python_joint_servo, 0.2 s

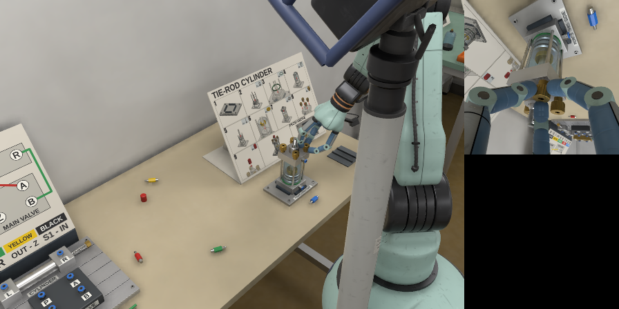R joints 36 18 125 48 43 155, 388 -134 163, 29 38 -88, -67 74 9, 16, tips 0 -15 145, 14 7 145, -16 8 146. Torso joints 320. Base. Camera -307 653 916, 64 -47 -61, -60 -80 0
arm.servo_j([0.627, 0.318, 2.185, 0.844, 0.757, 2.698])
arm.gripper.move(0.016)
arm.move_thumb(0.000, -0.015, 0.145)
arm.move_index(0.014, 0.007, 0.145)
arm.move_middle(-0.016, 0.008, 0.146)
torso.move(0.320)
base.move(0.000, 0.000, 0.000)

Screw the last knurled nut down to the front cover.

arm.servo_j([0.627, 0.314, 2.184, 0.836, 0.761, 2.881])
arm.gripper.move(0.015)
arm.move_thumb(0.000, -0.016, 0.146)
arm.move_index(0.014, 0.006, 0.145)
arm.move_middle(-0.015, 0.009, 0.147)
